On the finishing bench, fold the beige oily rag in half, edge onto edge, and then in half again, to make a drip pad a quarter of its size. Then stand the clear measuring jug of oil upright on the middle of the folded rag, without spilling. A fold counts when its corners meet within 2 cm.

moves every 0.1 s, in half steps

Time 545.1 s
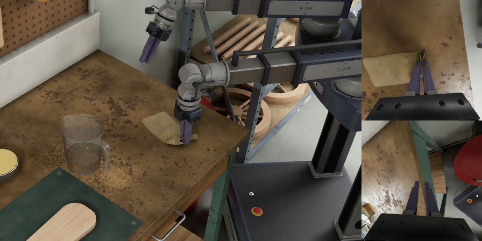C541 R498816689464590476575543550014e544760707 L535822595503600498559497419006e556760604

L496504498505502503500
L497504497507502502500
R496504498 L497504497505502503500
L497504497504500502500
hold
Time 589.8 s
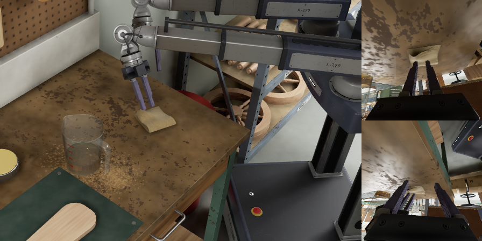C541 R502810666517577438595503531070e516762708 L504813623538582456582492556020e506762648

hold
hold
hold
L500506500507500505500
L500516500512500508500
L503518500516500510500
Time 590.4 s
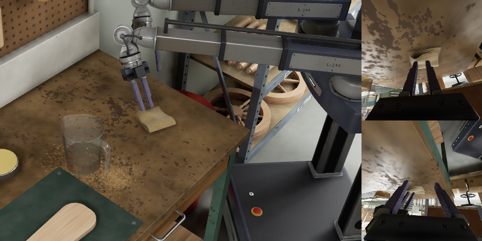C541 R502810666517577438595503531070e516762708 L504815623536585460582492556020e507762646

L504516502515500508500
L507512505512500508500
L506510508509500508500
L506508508506500508500
L505506506506500508500
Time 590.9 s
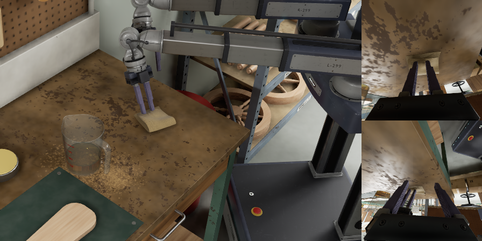C541 R502810666517577438595503531070e516762708 L505819624530590469583492556020e511762643

L505506503505500506500
L505504503504500505500
hold
L503498500500500503500
hold
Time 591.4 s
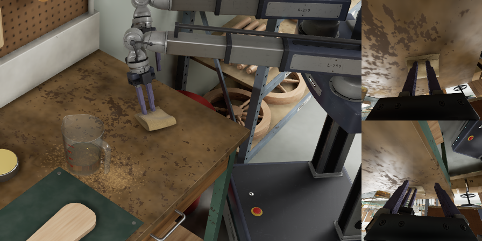C541 R502810666517577438595503531070e516762708 L505820625526592471583494555020e514762642

L503498500
hold
L502492499493500498500
L502482499480502498500
L503472495464506507500
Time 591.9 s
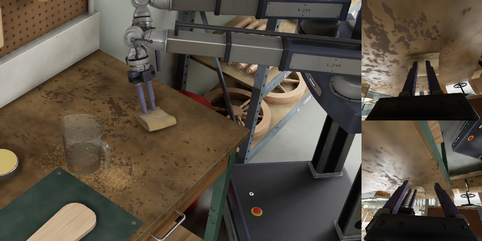C541 R502810666517577438595503531070e516762708 L505818625526589463584499555020e514762645

L508462491453510521500
L513462487455514537500
L511470485470518551500
R503498497 L511480485487522560503
L511486485501522561500
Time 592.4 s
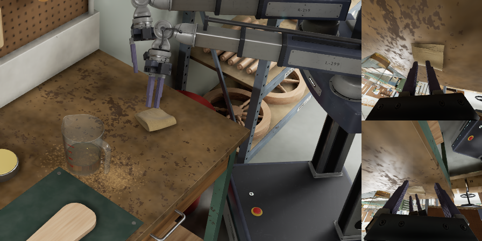C541 R502810666517577438595503531070e516762708 L508812621487579440581544539020e537762656

R503500495501498502497 L513488487513522557506
R504500489 L511488485523522553500
R507502484503496500500 L510492487534522550506
R508504478504496502500 L511494488543522542500
R511506473507494502492 L511498488550522532504
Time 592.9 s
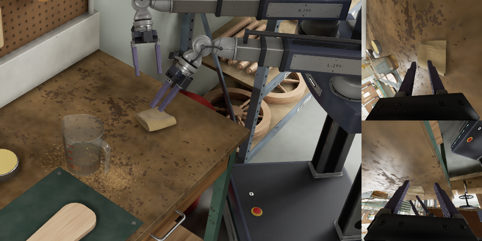C541 R503811663518578440594504533063e516762704 L510810618445577467565564541033e568762641

R515508464507494502500 L511504488555522519500
R517508455507492502492 L508502488559524511505
R519512445510490502500 L508494491562524509500
R523514437513488503490 L509492490560522500504
R526514429513486503500 L508498491558522485500
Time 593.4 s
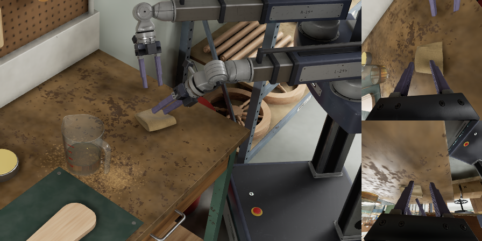C541 R508814650521583449591502541041e519762690 L513811615439577517570543556043e576762614

R527514426513484503490 L506508492553522469503
R525514424513484503500 L508518494543522454500
R523510437511486504497 L509520495528518453500
R517506458507492502500 L505516496515512462500
R509500480503496500500 L504508499506506476500
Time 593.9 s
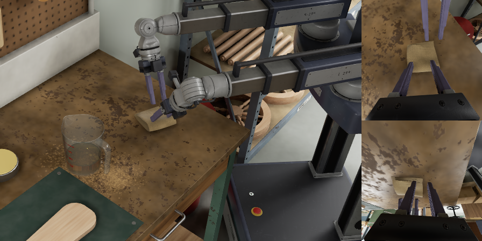C541 R513817635524588459586500551030e521762670 L514815613470583546585502552046e558762594

L504502502501504489500
hold
R501498502 L501498502
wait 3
L500498503
R500498503 L498498504
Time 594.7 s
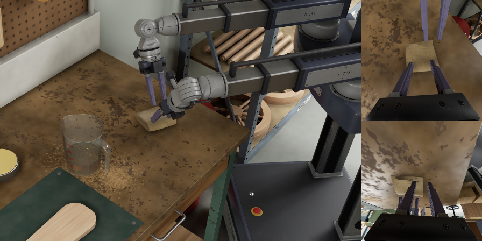C541 R513817634524588459586500551030e521762669 L514815613472584547586500551046e555762593

hold
hold
hold
L501504502495500497500
L501512502489500493500
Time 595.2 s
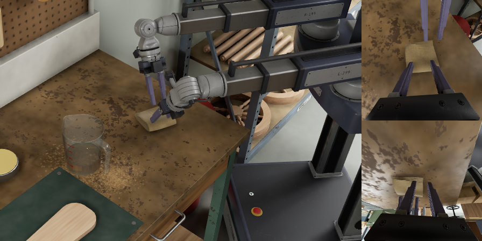C541 R513817634524588459586500551030e521762669 L514816614474585545586500551046e555762594

L500516503485500492500
L498514504485500492500
L496512508486500493500
L495512509488500492500
L496510508488498492500
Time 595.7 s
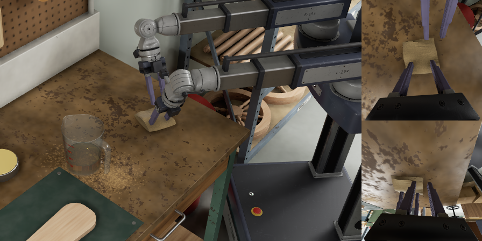C541 R513817634524588459586500551030e521762669 L513820615480592535586499551046e550762600

L497508505489500493500
L500506503491500495500
L500504503492500496500
L500504503495500497500
hold
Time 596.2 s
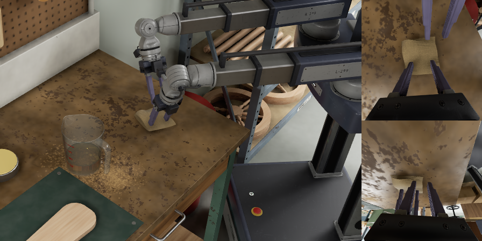C541 R514817634524588459586500551030e521762669 L513821615483594529586500552046e548762604

hold
R502512493509500505500
R505520488516500510500
R505520488519500510500
R501514494514500507500
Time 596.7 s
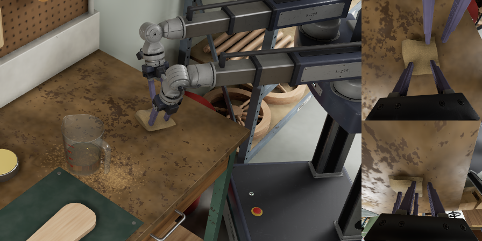C541 R515820633519593468586500551030e524762664 L513821615483594529586500552046e547762604

R499510498509500505500
R499508498507500505500
hold
hold
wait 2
R497502500502500499500
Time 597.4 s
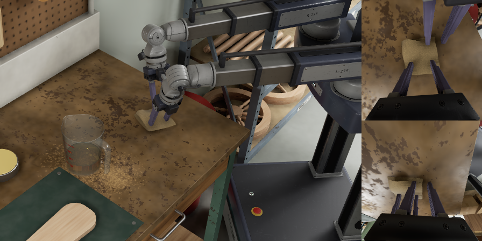C541 R515821633517594471586500551030e526762661 L513821615483594529586500552046e547762604

R497502500503500500500
hold
hold
R497498500497500497500
R497496503495500497500
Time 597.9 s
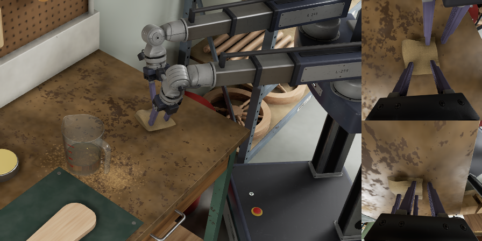C541 R515821633517594471586500551030e526762661 L513821615483594529586500552046e547762604

R494498505
R494500505500500500500
R494504502504500502500
R496506501505500503500
R497504500505500503500
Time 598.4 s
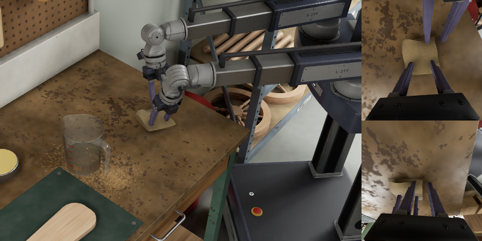C541 R514821634516595472586500551030e526762662 L513821615483594529586500552046e547762604

hold
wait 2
R498502501
R503502503
R504502505
R506500508
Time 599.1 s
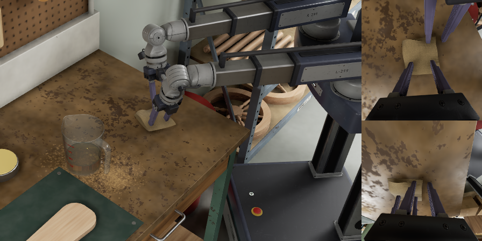C541 R515821634515595473586500551030e527762661 L513821615483594529586500552046e547762604

R506500508
R506500508
R504502505
hold
hold
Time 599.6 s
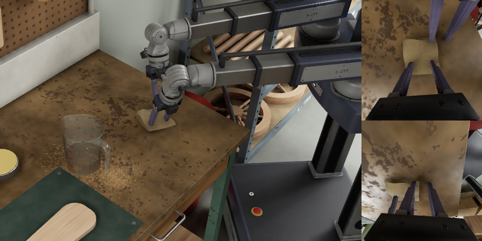C541 R516821636516595473586500551030e529762663 L513821615483594529586500552046e547762604

hold
R497498500497500497500
R497494500493500495500
R495494497491500495500
R492494494492500496500
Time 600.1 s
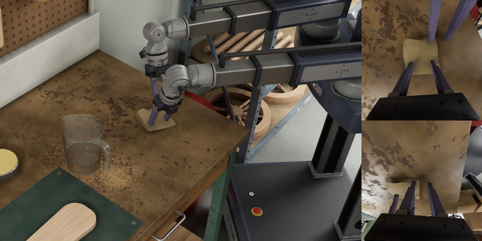C541 R516820635518593469586500551030e527762665 L513821615483594529586500552046e547762604

R490496491
R488500492499500498500
R492500494
hold
hold
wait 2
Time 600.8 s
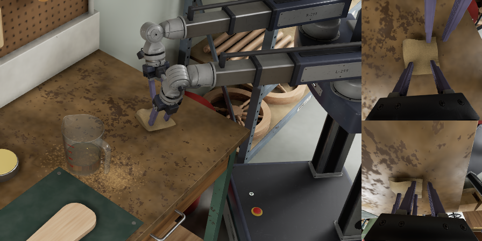C541 R515820634519593468586500551030e525762664 L513821615483594529586500552046e547762604

R498504501504500502500
R498508501508500504500
R500510500509500505500
R499508498509500505500
R497506500
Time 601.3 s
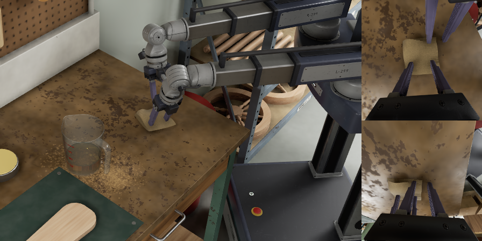C541 R515821634516595473586500551030e527762661 L513821615483594529586500552046e547762604

hold
hold
R498502501
R500502503
R502502506
R504502507
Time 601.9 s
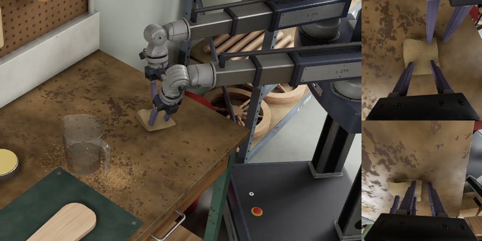C541 R516822635515595474586501551030e528762661 L513821615483594529586500552046e547762604

R505502509
R504502507
R502500506
hold
hold
hold
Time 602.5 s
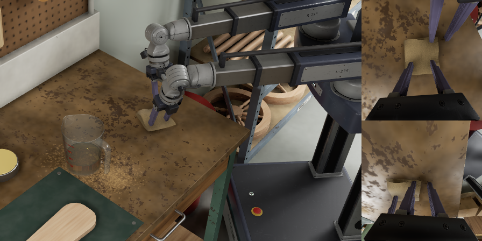C541 R516822636515595474586501551030e529762663 L513821615483594529586500552046e547762604

R503502503
R504502505
R505502506
R505500506
hold
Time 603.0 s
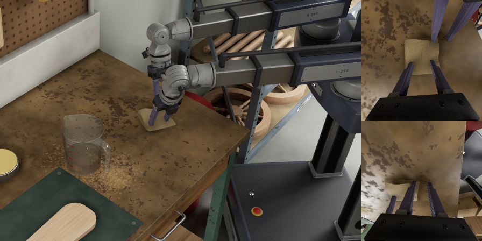C541 R518822637515595474586500551030e530762663 L513821615483594529586500552046e547762604

hold
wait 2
R496496501493500495500
R494490502488500492500
R490486503483500488500
R487484500481500490500
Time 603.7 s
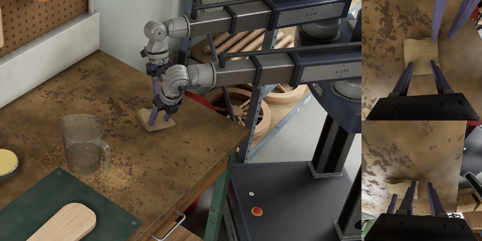C541 R517820637519593468586500551030e527762667 L513821615483594529586500552046e547762604

R485486497485500492500
R486490493489500493500
R491494495
hold
hold
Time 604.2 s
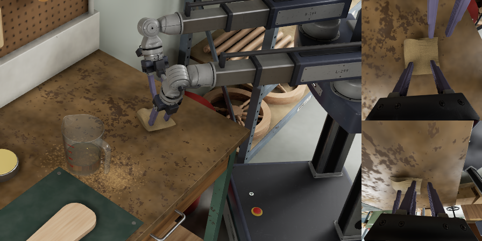C541 R515817636524589460586500551030e523762670 L513821615483594529586500552046e547762604

R497502500
hold
R492496494496500498500
R483488486491500495500
R471484475488500492500
R461486462489498493500
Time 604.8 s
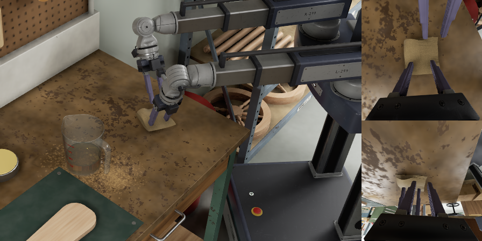C541 R512815633527585455586500551030e519762670 L513821615483594529586500552046e547762604

R459492456
R462500461500500500500
R473508473505502503500
R483516486511500507500
R489520493516500510500
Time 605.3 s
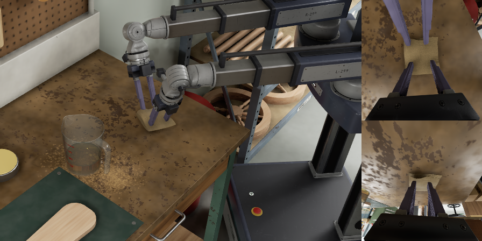C541 R505816626525587458586500552030e511762663 L513821615483594529586500552046e547762604

R492522496518500509500
R493520498518500509500
R494518499516500510500
R494514499513500510500
R494512499511500507500
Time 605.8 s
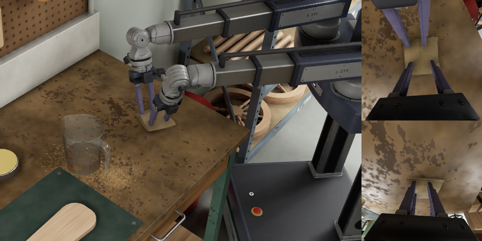C541 R504821626518594470586500552030e515762655 L513821615483594529586500552046e547762604

R494508499508500504500
R496504498
hold
hold
R497498500 L498498504
R496484498e500484500 L498486504e501484504
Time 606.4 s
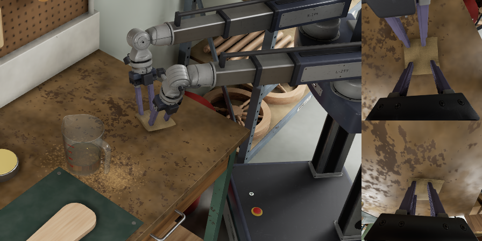C541 R504821626517595473586500552030e515762654 L513821615483594528586500552046e547762604

R496466498e500466500 L500466503e503466503
R500446500e500452503 L500446503e503452500
R503434503e499448506 L503434503e505448496
R501436502e498450507 L503436500e505450496
R500436500e498450504 L502436499e505450496
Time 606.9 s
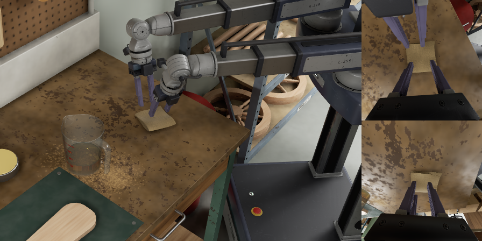C541 R503811625517594472586500552030e515751654 L513810616483594529586499551046e548751604

R501444502e502452499 L500444500e501452502
R501458502e505458496 L501458502e498458507
hold
hold
hold
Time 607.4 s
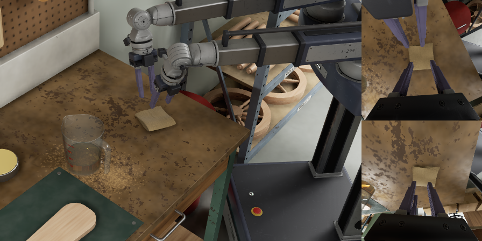C541 R503803625517595473586500552030e515744654 L513803616484594528586499551046e547744605

hold
L501496502
hold
R503498503 L510498484499498498500
R504498507501502502504 L523500462497496497503
R504500515504502502500 L538502430495492494500
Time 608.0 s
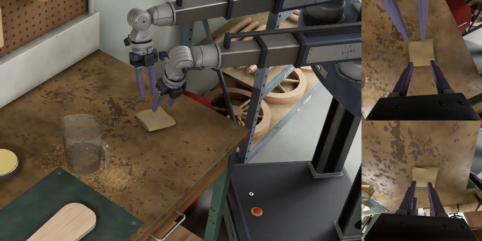C541 R503803626516595473586500551031e515744654 L516803611484595527585499553046e549744602

R505500522505502503508 L546502402492490494505
R506502526507504502500 L542504379491488492500
R507502528507504502503 L533504371490486491505
R507504528508504504500 L516506369490486491500
R506502529508504504504 L502504371490486491500
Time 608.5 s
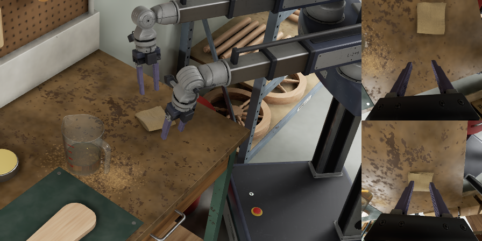C541 R505804632513597478588499548045e518743656 L523805581489598519578497562052e553743583

R508502532508504504500 L488504370490486491500
R507502533508504504505 L473504374488486489504
R508502538509504505500 L454502379488484489500
R509502539509506505507 L439502386488484492500
R511502545512506505500 L421500399488484492500
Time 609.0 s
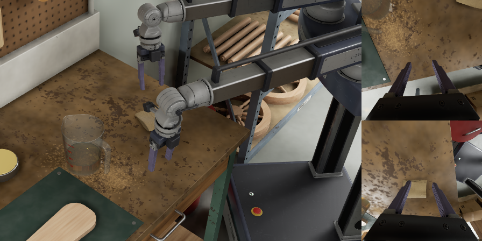C541 R507805641509599485590499545057e523743660 L513806550495599509569497572056e540743560

R511502551514506507509 L407500416486484493504
R514502561516508507500 L396498444486486493500
R516502570518510509504 L394498476489488493500
R514500564516508510500 L414496503493492495500
R512498549512506508500 L441496520
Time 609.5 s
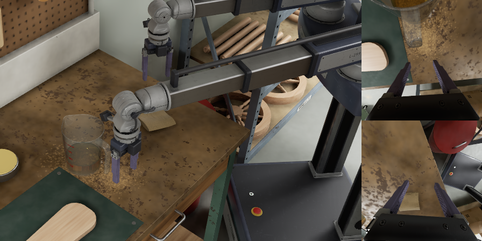C541 R509806656501600498592500538069e531743666 L490806541501600501561499579060e513743552

R507498528507504505500 L473496520
hold
hold
hold
L488498510498500501496
L474496519498500501486
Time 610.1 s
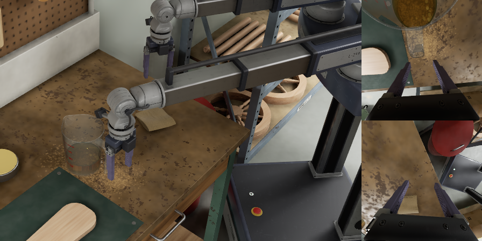C541 R510806658500600500593500537069e533744668 L487806543500600500561500579060e509744555

L463496528
L461496528500500500474
R501496502 L465496527
L473496520
hold
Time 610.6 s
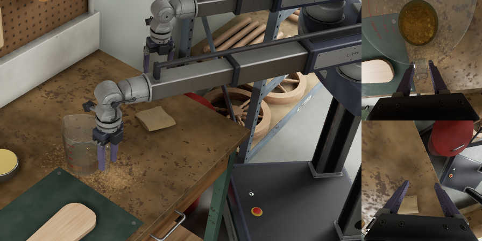C541 R510806658500600500593500537069e533743668 L478806549500600500561500579034e501743560

hold
L501498502
L501498502500500500466
R501498502
hold
hold
